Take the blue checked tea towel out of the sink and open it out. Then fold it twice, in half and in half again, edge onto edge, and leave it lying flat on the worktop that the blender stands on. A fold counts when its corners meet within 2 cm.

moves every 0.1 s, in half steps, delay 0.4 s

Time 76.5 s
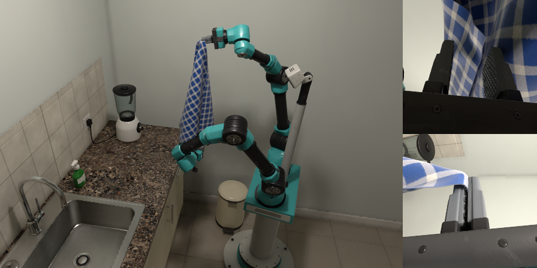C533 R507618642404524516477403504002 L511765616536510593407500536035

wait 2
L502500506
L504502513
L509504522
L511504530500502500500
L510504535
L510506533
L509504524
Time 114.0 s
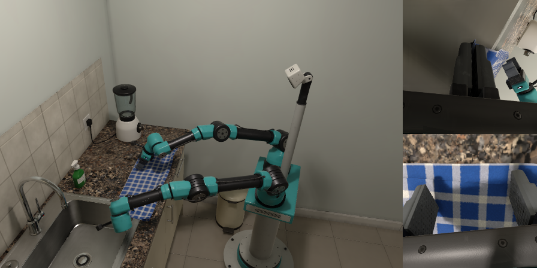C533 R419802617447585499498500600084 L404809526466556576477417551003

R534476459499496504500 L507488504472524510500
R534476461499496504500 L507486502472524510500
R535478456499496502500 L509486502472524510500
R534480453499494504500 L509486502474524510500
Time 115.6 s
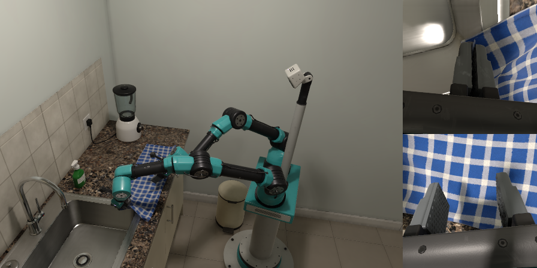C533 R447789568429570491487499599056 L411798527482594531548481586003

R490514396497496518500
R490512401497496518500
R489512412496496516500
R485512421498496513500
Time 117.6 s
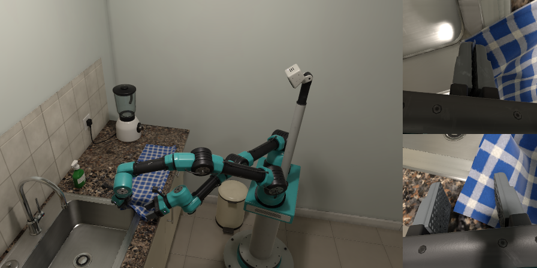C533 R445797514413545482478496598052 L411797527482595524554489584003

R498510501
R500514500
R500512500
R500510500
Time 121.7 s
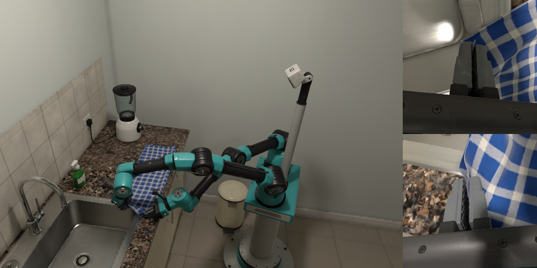C533 R444804518413545481478497597004 L412797527482595524554489584003

R502448541497502497500 L492466521502494499500
R503440551497502497500 L492454529502494499500
R503428562497502497500 L495444539504494501500
R507426565497502497500 L496438545506492500500
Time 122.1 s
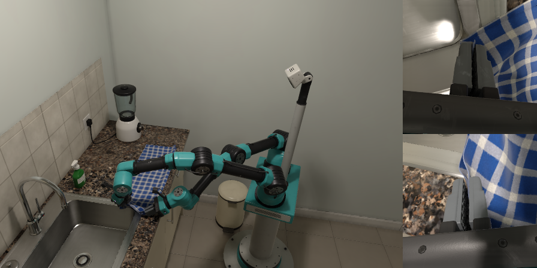C533 R444802520413545482478497598004 L411795528481595524552489584003

R506424571 L498434551506494500500
R507424575498502499500 L500432558507494502500
R510424576496502499500 L502432564507494502500
R510426578496502499500 L504434570506496500500
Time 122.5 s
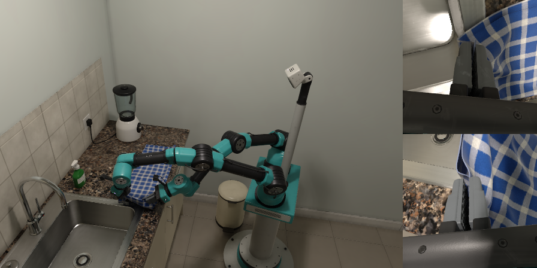C533 R445789531413546482480499598004 L409786534480595525548487587003

R512428584498504501500 L507434579506496500500
R514430583498506501500 L509436581509496502500
R514434583496508501495 L510440583509498502500
R515436585496508501500 L510442585506498500500
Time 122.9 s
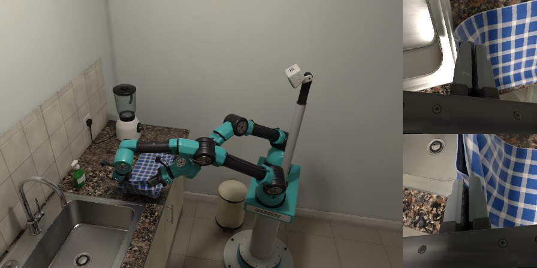C533 R447773546413546482481502598004 L410771546478593529544483588003

R514444592498510499500 L512448592504498501500
R517454595496510495500 L514458596504498501500
R517466595496514495500 L514468598504496499500
R517476599496516495500 L513478602
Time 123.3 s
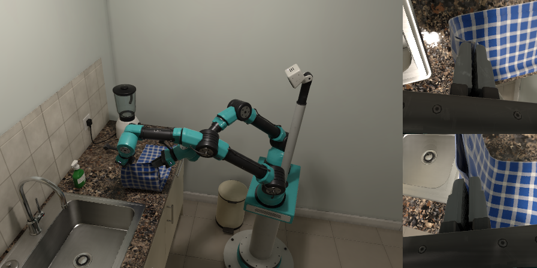C533 R450758564412545485485504599003 L412758564476591533542479588003

R517490599496518493500 L513490602501498498500
R517504601496518493500 L515506602
R517522595498518492500 L514524598501498498500
R516536591498520492500 L514534596499498498500
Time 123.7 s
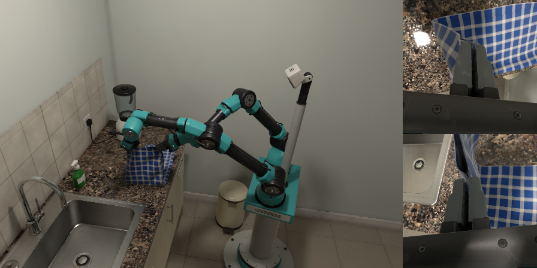C533 R453747585412546491493507600003 L415748584476590535540476588003

R514548590496520493500 L514546596499498496500
R515550587496520495500 L514550592499498496500
R515558585498520494500 L513558588499498496500
R515562581498518494500 L513564586499498496500
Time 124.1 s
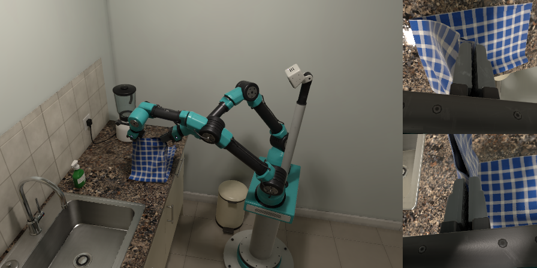C533 R457748606414550500506510599003 L418749606476590536538475589003

R514568575499516496500 L511572580497498497500
R514572569499516496500 L510574576497496497500
R513574565499516496500 L509578572497496497500
R513574565499516498500 L508580571497498497500
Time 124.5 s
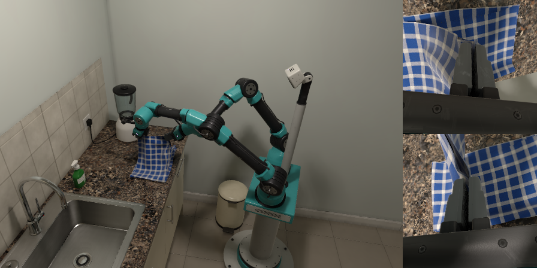C533 R460759625417554512521511597003 L421760626478591534536475590003

R511566557499514498500 L510570562498498499500
R510556547499512498500 L508560554498498499500
R508540533499508498500 L505542538498498499500
R505526524 L503528524
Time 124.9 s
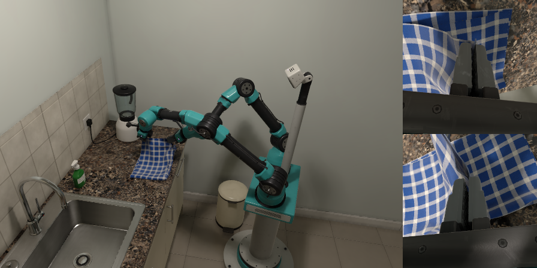C533 R463774641420556521532511594003 L424776643480593532533476591003

R505512509500502500500 L501510510
hold
hold
hold
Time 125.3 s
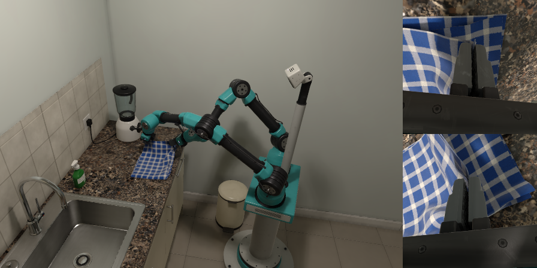C533 R465786651422557527540512591003 L425789655481594529532478592003

hold
R501506504 L499504502
R498510509499502498500 L498512509498498501500
R499518517499504498500 L497520520496496499500
R498522521500504500500 L497526524496496499500
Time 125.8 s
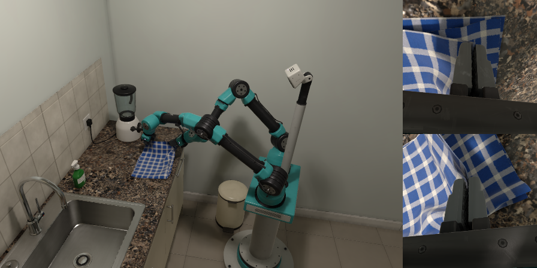C533 R465788652422557528541512590003 L426791656481594529531478592003

R497526524500504500500 L496532528496498499500
R497526524502504499500 L496530528496496501500
R498522521499504498500 L497526526496496501500
R499518519499504498500 L498520521496498501500
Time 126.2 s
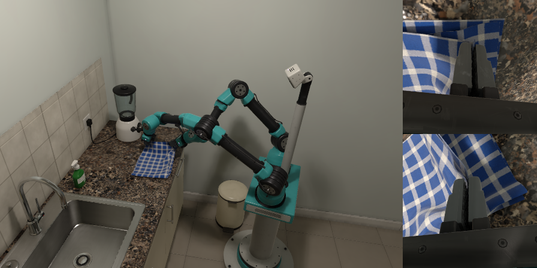C533 R465791655423557529543512590003 L425794659481594527530479593003

R499514517 L500518521496498499500
R500512515 L499514519
R501508512500502500500 L498510513498498501500
R500506508 L498508509
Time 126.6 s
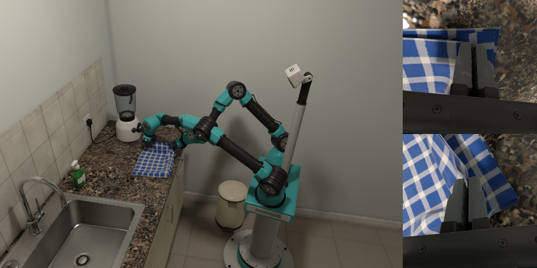C533 R464796660424558531545512589003 L425800665479595524528482594003

hold
hold
hold
R497496503 L497498503
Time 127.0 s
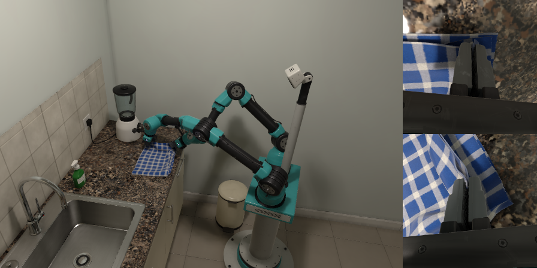C533 R464798663425558532546511588003 L424802669479595522526484595003

R492492507 L492496507
R490492509501500502500 L489498512498502501500
R488494510 L489500512
R490498509 L491502511498500501500
R493502506 L493506506
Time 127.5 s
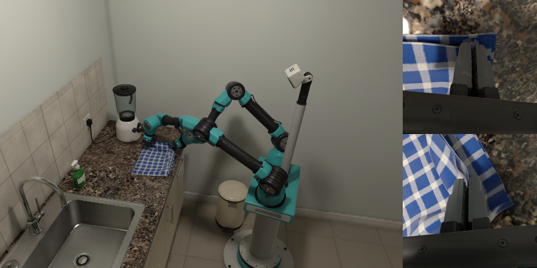C533 R463798664425558532546511588003 L424802669479595522526484595003

L497506505498500501500
hold
hold
hold
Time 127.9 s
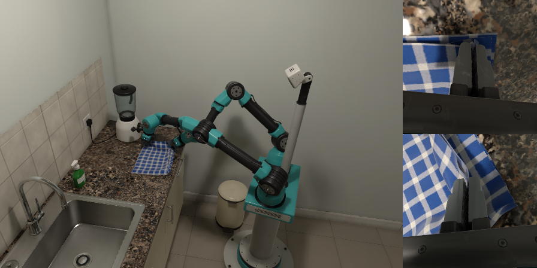C533 R461797666424557532546511588003 L422803672479596520527485595003

hold
R499490496 L499490496
R498478494500498500500 L497476490504500499500
R498464492498494501500 L496458487506502498500
R496458493498494501500 L493448483506504500500
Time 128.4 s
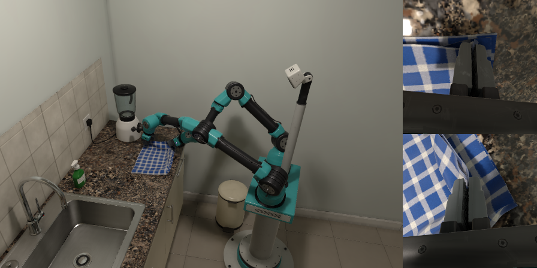C533 R461797666424557532546511588003 L422803672479596520527486595003

R495456491498494501500 L492444481507504502500
R493460492498494501500 L491452484507504502500
R494476500496494501500 L493468496506504500500
R494496508496494501500 L492494509504502499500
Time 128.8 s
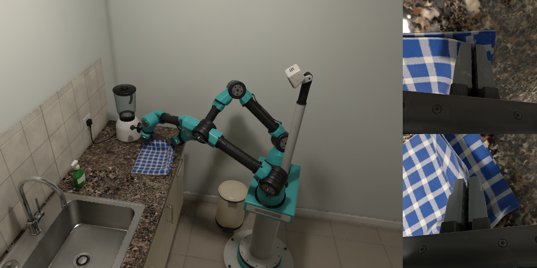C533 R460792665423557529543512589003 L421797670480595523528483595003

R496514514496496501500 L495518518501498498500
R500528513498496499500 L500534521499496498500
R501536512 L502542520498496499500
R502534508499498498500 L503542518497496497500
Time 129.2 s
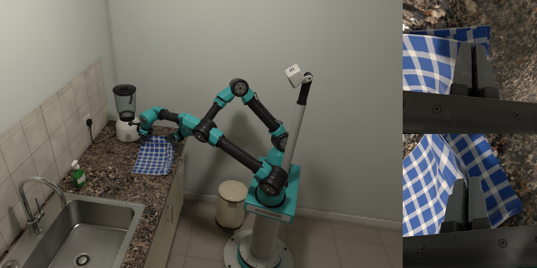C533 R459785664422557525539514591003 L420788668480594528531479593003

R502534508 L502540514497496497500
R502528506498500499500 L501534510497496497500
R499522504 L502528508
R499516502 L502520506498498499500
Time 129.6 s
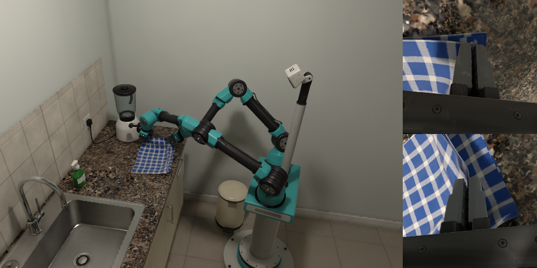C533 R459791666421557522537515592003 L419795672480594526528480594003

R501510502 L501510502
L501504502499500498500
L500502500
hold
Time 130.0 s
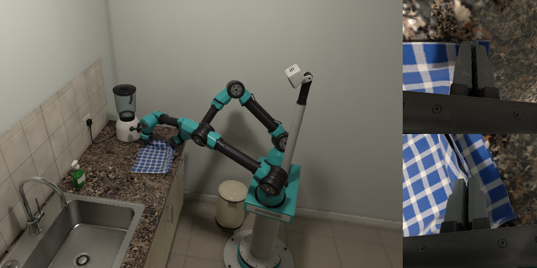C533 R459797668422558521537516592003 L420802674482595524526481595003

hold
hold
R500500500500500500525 L500500500500500500525
hold
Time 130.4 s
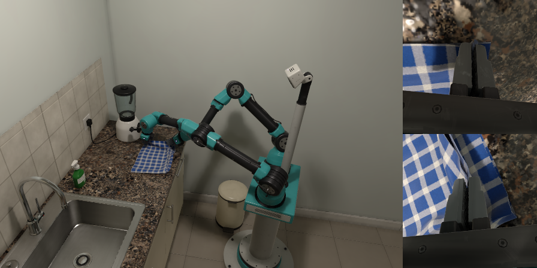C533 R459798668422558521537516592003 L420803674482596524525481595003

hold
hold
hold
hold
hold
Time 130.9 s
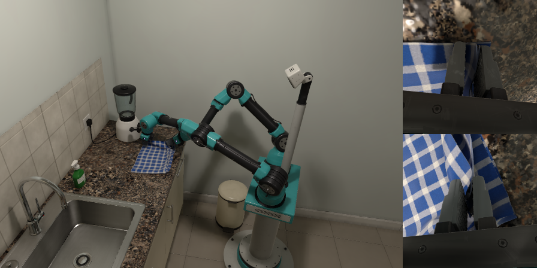C533 R459797668422558521537516592015 L420803674482596524525481595018

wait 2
R501498504 L501500504
R503498512 L503498510
R508494519502500499500 L505494517
R513488523503500497500 L508488521501502502500
R522476527505500494500 L512474519501504502500
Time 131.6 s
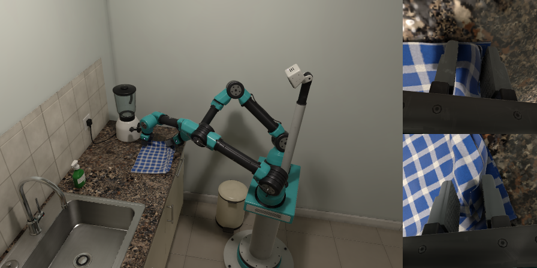C533 R459797668422558521537516592028 L420803674482596524525481595028

R531464526507500494500 L515458514500506500500
R537458520507500490500 L520448503498510501500
R539454513508500485540 L519444488498512501540
R538456510506498479540 L522444475496514499540
